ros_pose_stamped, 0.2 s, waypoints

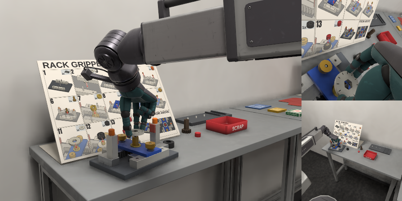R 703 25 88, -2 0 -100, 36 -93 -1, 39, tips 15 17 122, 24 71 123, 6 71 123, -8 28 65, -17 31 56. Camera 165 490 280, 71 -69 -16, -70 -72 -1
pose: {position: {x: 0.7032, y: 0.0250, z: 0.0882}, orientation: {x: -0.983, y: -0.185, z: 0.008, w: 0.002}}
gripper: {position: 0.0392}
thumb: {thumb_x: 0.0151, thumb_y: 0.0170, thumb_z: 0.1219}
index: {index_x: 0.0238, index_y: 0.0711, index_z: 0.1228}
middle: {middle_x: 0.0060, middle_y: 0.0713, middle_z: 0.1228}
ring: {ring_x: -0.0077, ring_y: 0.0284, ring_z: 0.0646}
little: {little_x: -0.0165, little_y: 0.0305, little_z: 0.0562}

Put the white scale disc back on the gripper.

pose: {position: {x: 0.7027, y: 0.0226, z: 0.0809}, orientation: {x: -0.981, y: -0.191, z: 0.019, w: 0.041}}
gripper: {position: 0.0237}
thumb: {thumb_x: 0.0171, thumb_y: 0.0400, thumb_z: 0.1159}
index: {index_x: 0.0228, index_y: 0.0596, index_z: 0.1209}
middle: {middle_x: 0.0060, middle_y: 0.0593, middle_z: 0.1188}
ring: {ring_x: -0.0078, ring_y: 0.0285, ring_z: 0.0630}
little: {little_x: -0.0158, little_y: 0.0306, little_z: 0.0578}
